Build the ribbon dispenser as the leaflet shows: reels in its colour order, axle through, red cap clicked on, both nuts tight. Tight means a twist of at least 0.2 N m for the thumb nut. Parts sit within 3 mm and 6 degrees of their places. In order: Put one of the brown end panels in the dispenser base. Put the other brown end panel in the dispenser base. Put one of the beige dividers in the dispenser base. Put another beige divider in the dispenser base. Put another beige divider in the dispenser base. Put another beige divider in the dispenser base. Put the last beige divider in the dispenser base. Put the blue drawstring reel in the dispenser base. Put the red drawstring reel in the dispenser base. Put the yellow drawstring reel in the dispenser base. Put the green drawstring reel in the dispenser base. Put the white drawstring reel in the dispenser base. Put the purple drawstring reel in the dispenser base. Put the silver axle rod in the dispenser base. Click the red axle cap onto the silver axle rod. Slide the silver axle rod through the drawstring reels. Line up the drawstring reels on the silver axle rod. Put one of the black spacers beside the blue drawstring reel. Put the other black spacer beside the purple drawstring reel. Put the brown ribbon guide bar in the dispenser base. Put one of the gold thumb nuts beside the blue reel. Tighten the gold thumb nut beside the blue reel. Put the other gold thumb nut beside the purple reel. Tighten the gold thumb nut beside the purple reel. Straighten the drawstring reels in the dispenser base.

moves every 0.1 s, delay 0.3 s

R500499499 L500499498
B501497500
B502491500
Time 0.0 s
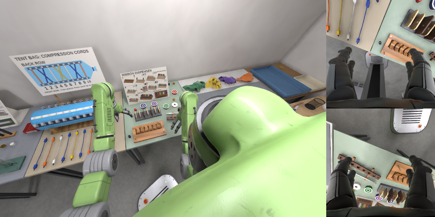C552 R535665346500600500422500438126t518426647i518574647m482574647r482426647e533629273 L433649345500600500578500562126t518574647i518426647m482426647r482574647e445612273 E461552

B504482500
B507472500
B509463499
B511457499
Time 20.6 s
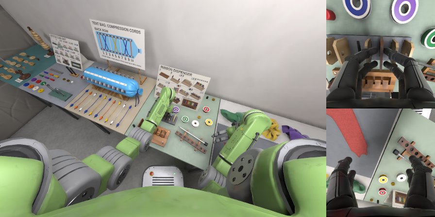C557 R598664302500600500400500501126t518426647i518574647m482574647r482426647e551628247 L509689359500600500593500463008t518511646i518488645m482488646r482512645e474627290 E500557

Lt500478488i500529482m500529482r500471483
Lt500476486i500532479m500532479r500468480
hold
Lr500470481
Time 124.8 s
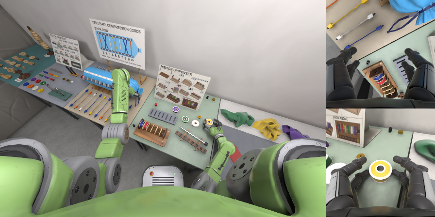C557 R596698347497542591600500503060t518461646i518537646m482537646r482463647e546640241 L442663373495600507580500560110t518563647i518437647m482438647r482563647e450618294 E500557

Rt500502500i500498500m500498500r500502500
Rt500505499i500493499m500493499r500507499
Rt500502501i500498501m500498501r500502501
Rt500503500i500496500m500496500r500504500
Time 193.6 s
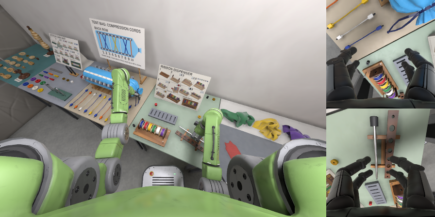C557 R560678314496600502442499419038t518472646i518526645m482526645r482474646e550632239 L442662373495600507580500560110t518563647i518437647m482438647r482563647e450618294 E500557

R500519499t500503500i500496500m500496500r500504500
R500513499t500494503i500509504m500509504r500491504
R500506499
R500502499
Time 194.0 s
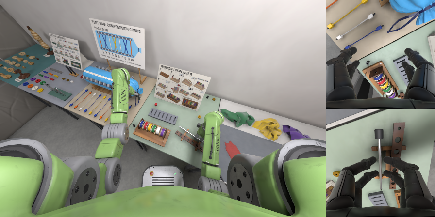C557 R566687314500600500440500420015t518483645i518514644m482514644r482486644e550635239 L442662373495600507580500560110t518563647i518437647m482438647r482563647e450618294 E500557

hold
hold
Rr500499500
hold
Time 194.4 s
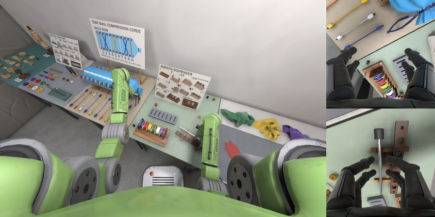C557 R566690314500600500440500420025t518479647i518520646m482520646r482480646e550636239 L442662373495600507580500560110t518563647i518437647m482438647r482563647e450618294 E500557

R499499499
hold
R499500499
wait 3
R499504500t500503499i500497499m500497499r500503499
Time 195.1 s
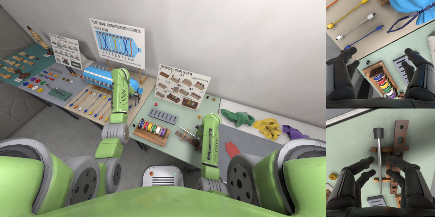C557 R566690314500600500440500420026t518479647i518521646m482521646r482479647e550636238 L442662373495600507580500560110t518563647i518437647m482438647r482563647e450618294 E500557

R498510502t500506498i500492498m500492498r500509498
R498513502t500501500i500499500m500499500r500501500
R500514502500500501500t500506498i500491497m500491497r500509497
R500512501t500499501i500502501m500502501r500498501
R500508500r500498501
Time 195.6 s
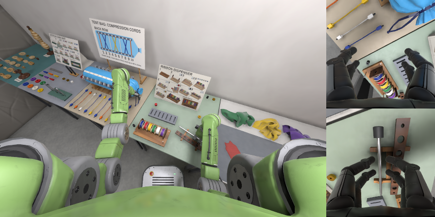C557 R565693315500600500440500420018t518483646i518517645m482517645r482484646e550637239 L442662373495600507580500560110t518563647i518437647m482438647r482563647e450618294 E500557

R500505499
hold
R500499499
hold
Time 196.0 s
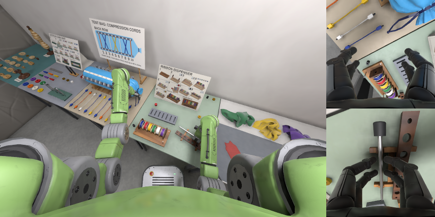C557 R565698315499600500440499420018t518483646i518517646m482517646r482483646e550638239 L442662373495600507580500560110t518563647i518437647m482438647r482563647e450618294 E500557

Rt500502500i500498500m500498500r500502500
R500501499t500503499i500496499m500496499r500504499
R500502499t500509497i500487496m500487496r500513496
Rt500504500i500497500m500497500r500504500
Ri500498501m500498501r500502501
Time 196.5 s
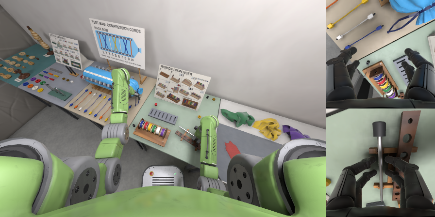C557 R565698315499600500440500420019t518483646i518518646m482518646r482482646e550638239 L442662373495600507580500560110t518563647i518437647m482438647r482563647e450618294 E500557

Rt500502499i500495498m500495498r500506498
Rt500514493i500478489m500478489r500523488
Rt500524485i500465477m500465477r500535476
Rt500525485i500465476m500465476r500537474
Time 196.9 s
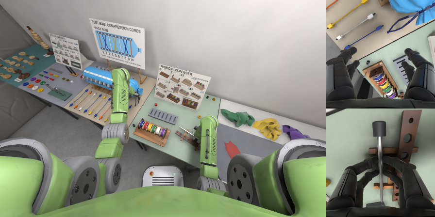C557 R565698315499600500440500420009t518488646i518512646m482512646r482488646e550638239 L442662373495600507580500560110t518563647i518437647m482438647r482563647e450618294 E500557

Ri500466477m500466477r500536475
Ri500467478
hold
hold
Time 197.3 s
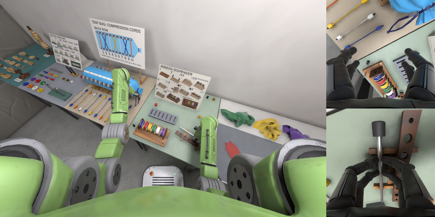C557 R565698315499600500440500420003t518490644i518509644m482509644r482490644e550638239 L442662373495600507580500560110t518563647i518437647m482438647r482563647e450618294 E500557

R500496499
R500493499
R500489499
R499487499
R498482498500499500500
R497479497500498500500
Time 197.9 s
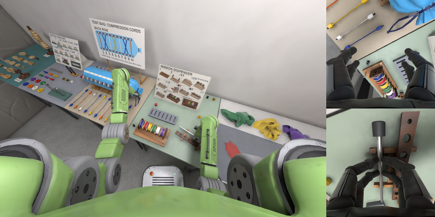C557 R565696315499600500440500420003t518490644i518509644m482509644r482490644e550637239 L442662373495600507580500560110t518563647i518437647m482438647r482563647e450618294 E500557

R492483493500496500500e500499497
R487490489500494500500
R484496485499492500500
R481499483499490500500
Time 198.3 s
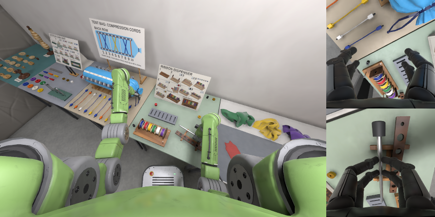C557 R563688314500600501442500418003t518490644i518509644m482509644r482490644e550636238 L442662373495600507580500560110t518563647i518437647m482438647r482563647e450618294 E500557

R479502481500490500500
R479504482500491501500
R481504487500493501500
R483504492500496500500
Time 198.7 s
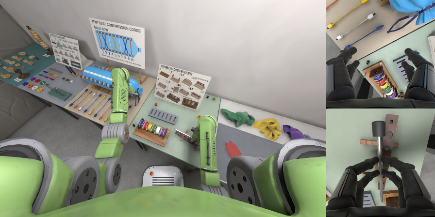C557 R555687307500600500454500411003t518490644i518509644m482509644r482490644e550635230 L442661373495600507580500560110t518563647i518437647m482438647r482563647e450618294 E500557

R487504497500498500500
R491503499
R495501500500500501500
hold
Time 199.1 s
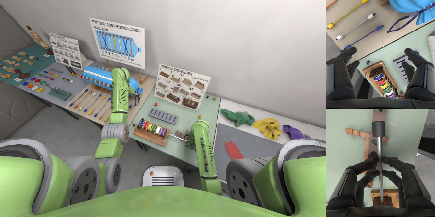C557 R548689304500600500460500408003t518490644i518509644m482509644r482490644e552634227 L442661373495600507580500560110t518563647i518437647m482438647r482563647e450618294 E500557

hold
hold
R499499500
R498498501
R497498501500501500500
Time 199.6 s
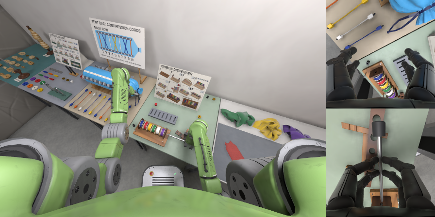C557 R546690304500600500460500408003t518490644i518509644m482509644r482490644e553634227 L442661373495600507580500560110t518563647i518437647m482438647r482563647e450618294 E500557

R497499501
R496500501
R495500501
R494499502
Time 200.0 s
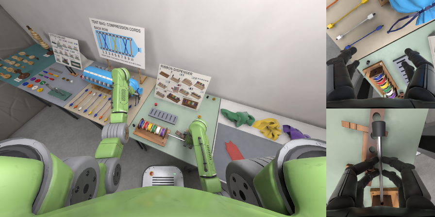C557 R545690304500600500460500408003t518490644i518509644m482509644r482490644e553634228 L442661373495600507580500560110t518563647i518437647m482438647r482563647e450618294 E500557

R494498502
R494499502
R494499502
R493499502
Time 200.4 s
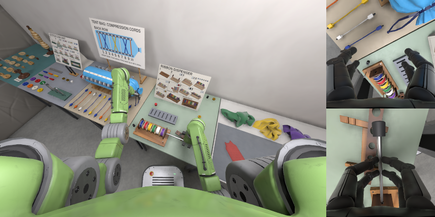C557 R543690306500600500460500409003t518490644i518509644m482509644r482490644e553634230 L442661373495600507580500560110t518563647i518437647m482438647r482563647e450618294 E500557

R494498502
R494499501
R494499501
R495499501
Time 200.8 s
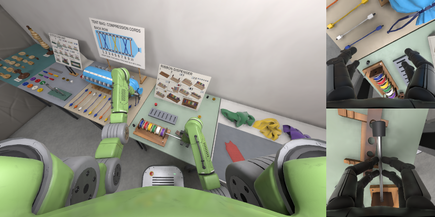C557 R540689307500600500460500409003t518490644i518509644m482509644r482490644e554635231 L442661373495600507580500560110t518563647i518437647m482438647r482563647e450618294 E500557

R495499501
hold
R499500500
hold
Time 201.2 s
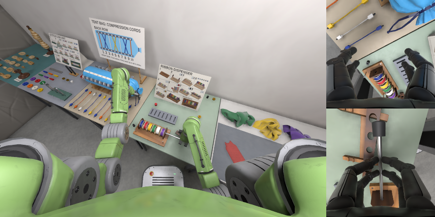C557 R538689308500600500460500409003t518490644i518509644m482509644r482490644e554635233 L442661373495600507580500560110t518563647i518437647m482438647r482563647e450618294 E500557

R500499499
hold
R499499499
R497500499
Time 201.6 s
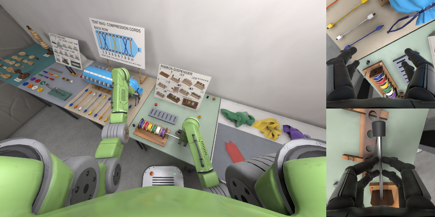C557 R537690308500600500460500409003t518490644i518509644m482509644r482490644e554635233 L442661373495600507580500560110t518563647i518437647m482438647r482563647e450618294 E500557

R495500500
R494499502
R493499503
R492499503
R493499502
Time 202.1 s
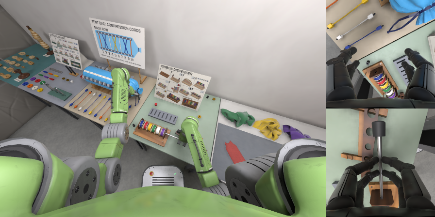C557 R536690309500600500460500409003t518490644i518509644m482509644r482490644e554635234 L442661373495600507580500560110t518563647i518437647m482438647r482563647e450618294 E500557

R493499502
R493499503
R493499503
R492499502
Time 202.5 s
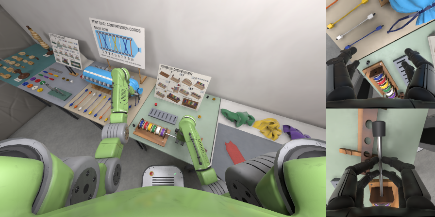C557 R532690310500600500460500409003t518490644i518509644m482509644r482490644e554635236 L442661373495600507580500560110t518563647i518437647m482438647r482563647e450618294 E500557

R492499502
R493499502
R493499502
R493499502
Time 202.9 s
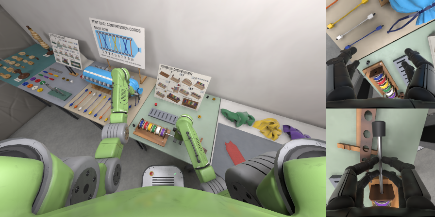C557 R529690311500600500460500409003t518490644i518509644m482509644r482490644e554635239 L442661373495600507580500560110t518563647i518437647m482438647r482563647e450618294 E500557

R493499502
R495499501
R498499500
hold
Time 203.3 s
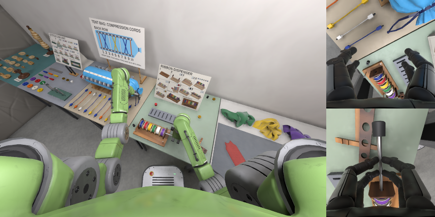C557 R526690313500600500460500409003t518490644i518509644m482509644r482490644e553635240 L442661373495600507580500560110t518563647i518437647m482438647r482563647e450618294 E500557

hold
R499499499
R497500500
R494499501
R492499502
R492499502
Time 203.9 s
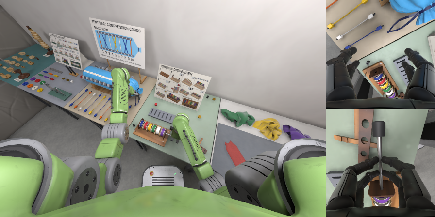C557 R525690313500600500460500409003t518490644i518509644m482509644r482490644e553635241 L442661373495600507580500560110t518563647i518437647m482438647r482563647e450618294 E500557

R493499502
R493499503
R492499503
R492499503
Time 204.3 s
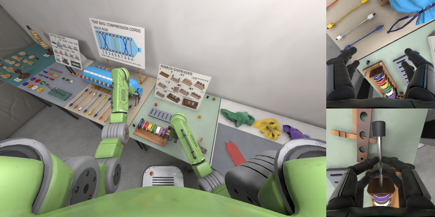C557 R522690314500600500460500409003t518490644i518509644m482509644r482490644e552635244 L442661373495600507580500560110t518563647i518437647m482438647r482563647e450618294 E500557

R492499502
R492499502
R492499502
R492498502
